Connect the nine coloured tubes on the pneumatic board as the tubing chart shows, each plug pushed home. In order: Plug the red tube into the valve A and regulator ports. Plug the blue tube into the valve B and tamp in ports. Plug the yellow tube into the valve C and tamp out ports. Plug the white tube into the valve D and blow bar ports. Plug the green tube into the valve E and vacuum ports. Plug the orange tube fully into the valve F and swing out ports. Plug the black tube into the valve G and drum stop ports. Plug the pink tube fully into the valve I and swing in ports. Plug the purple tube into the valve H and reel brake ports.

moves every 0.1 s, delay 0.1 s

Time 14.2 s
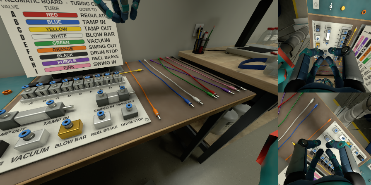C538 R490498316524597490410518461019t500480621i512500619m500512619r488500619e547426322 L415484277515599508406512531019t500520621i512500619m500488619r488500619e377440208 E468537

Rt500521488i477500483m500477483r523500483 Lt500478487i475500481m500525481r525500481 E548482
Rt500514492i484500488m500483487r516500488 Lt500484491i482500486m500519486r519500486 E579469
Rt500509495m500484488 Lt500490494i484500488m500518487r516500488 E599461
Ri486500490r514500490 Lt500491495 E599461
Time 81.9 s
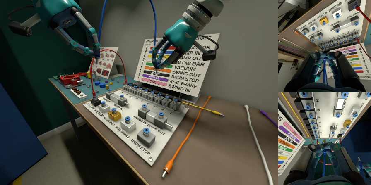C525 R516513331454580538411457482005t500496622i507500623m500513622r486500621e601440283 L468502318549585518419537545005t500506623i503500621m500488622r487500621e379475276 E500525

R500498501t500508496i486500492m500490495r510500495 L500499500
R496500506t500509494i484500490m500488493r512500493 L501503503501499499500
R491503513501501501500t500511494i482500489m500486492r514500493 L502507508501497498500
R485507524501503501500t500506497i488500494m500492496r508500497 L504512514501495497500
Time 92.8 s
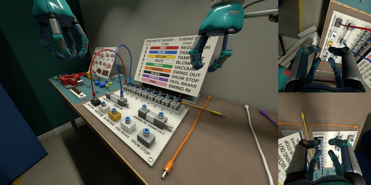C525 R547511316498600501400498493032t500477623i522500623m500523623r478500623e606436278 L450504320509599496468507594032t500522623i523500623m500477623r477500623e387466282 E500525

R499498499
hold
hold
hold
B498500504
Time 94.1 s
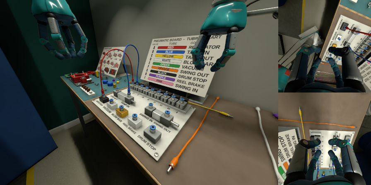C526 R547511316499600500400499494032t500477623i522500623m500523623r478500623e606436278 L450504320509599496468507594032t500522623i523500623m500477623r477500623e387466282 E500525

hold
hold
hold
hold
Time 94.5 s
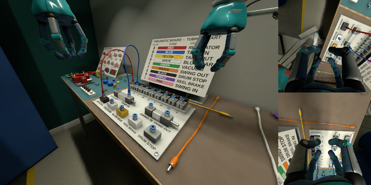C525 R547511316499600500400499494032t500477623i522500623m500523623r478500623e606436278 L450504320509599496468507594032t500522623i523500623m500477623r477500623e387466282 E500525

hold
R504502501498500498500 B500500500
R509506502496500496500
R514510504493500493500
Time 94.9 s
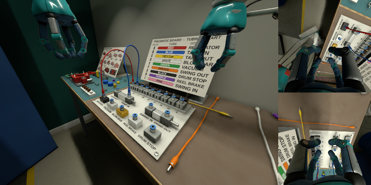C525 R548512317501600498400501494032t500477623i522500623m500523623r478500623e605437279 L450504320509600496468507594032t500522623i523500623m500477623r477500623e387466282 E500525

R519514506491501490500
R522518508490501488500
R523519508489500487500
R523520508489500487500
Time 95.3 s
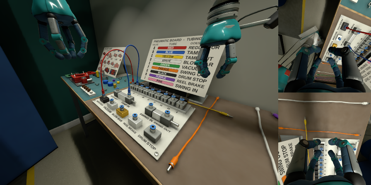C525 R557519319516598485401515493032t500477623i522500623m500523623r478500623e600443285 L450504320509600496468507594032t500522623i523500623m500477623r477500623e387466282 E500525

R523520508489501487500
R524519508489501487500e480518514
R524519508489501488500
R524520507489500488500
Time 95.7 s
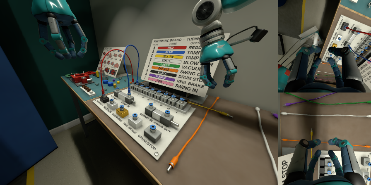C525 R568528323534589468406532490032t500477623i522500623m500523623r478500623e592451291 L450504320509600496468507594032t500522623i523500623m500477623r477500623e387466282 E500525

R524520507489500487500
R524521508489500487500
R523522508489501488500
R520523506491500490500 L500499499
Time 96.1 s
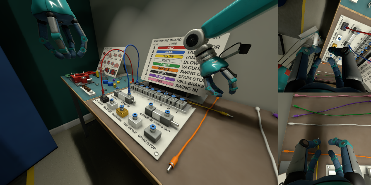C525 R579537326549574454413547484032t500477623i522500623m500523623r478500623e583466296 L450504320509600496468507594032t500522623i523500623m500477623r477500623e387466282 E500525

R515524504494500492500
R509521501497500495500
R504516500499500498500
R501508500500500499500
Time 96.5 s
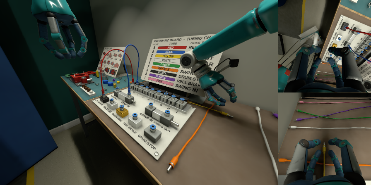C525 R584547328555565447418554480032t500477623i522500623m500523623r478500623e577478297 L450504320509600496468507594032t500522623i523500623m500477623r477500623e387466282 E500525

hold
hold
hold
R502500498502498503500
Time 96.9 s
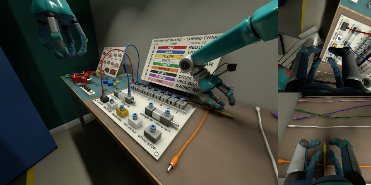C525 R585548328556564447419554480032t500477623i522500623m500523623r478500623e577479297 L450504320509600496468507594032t500522623i523500623m500477623r477500623e387466282 E500525

R503502497505497506500e515483499
R503504496508497509500
R503505495509497510500
R503506495509496510500
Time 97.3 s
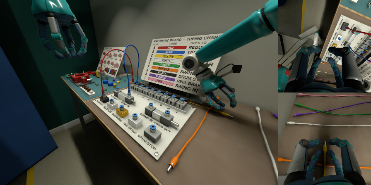C525 R586551327551574455414548481032t500477623i522500623m500523623r478500623e586471295 L450504320509599496468507594032t500522623i523500623m500477623r477500623e387466282 E500525

R502507496508496509500
R501508497505498506500
R501510498502499503500
R501510499501500501500
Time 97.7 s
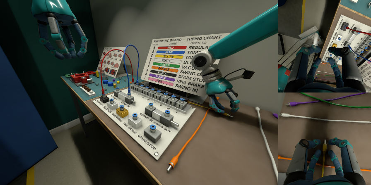C525 R586555326544583465410540481032t500477623i522500623m500523623r478500623e592469294 L450504320509600496468507594032t500522623i523500623m500477623r477500623e387466282 E500525

R500507499
R500504499
hold
R500500499m500500501r499500500
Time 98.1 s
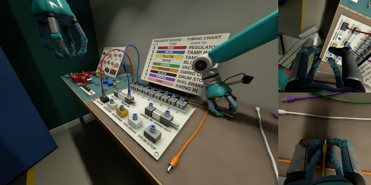C525 R587558327544583465410540482032t500477623i522500623m500522622r479500623e592471294 L450504320509600496468507594032t500522623i523500623m500477623r477500623e387466282 E500525

hold
Rt500504500i496500500m500498501r503500500
Rt500505500i495500500m500497501r504500501
Rt500505500m500496501
Rt500505500i495500500m500496500r505500500
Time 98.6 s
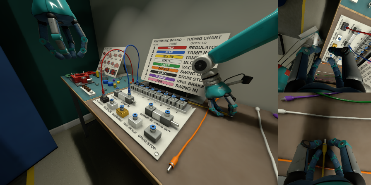C525 R586558327544583465410540482024t500482623i519500623m500519623r482500623e592471294 L450504320509600496468507594032t500522623i523500623m500477623r477500623e387466282 E500525

Rt500505500i495500500m500495500r505500500
Rt500505500i495500500m500495500r506500500
Rt500505500i495500500m500501500r501500500
Rt500505500i495500500m500501500
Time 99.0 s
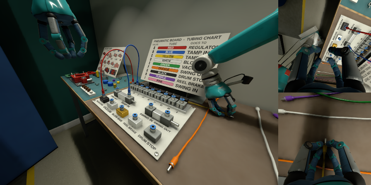C525 R586558327544583465410540482015t500487623i513500623m500516624r485500624e592471294 L450504320509599496468507594032t500522623i523500623m500477623r477500623e387466282 E500525

Rt500505500i495500500
Rt500505500i494500500r500500499
Rt500505500i494500500
Rt500505500i494500500
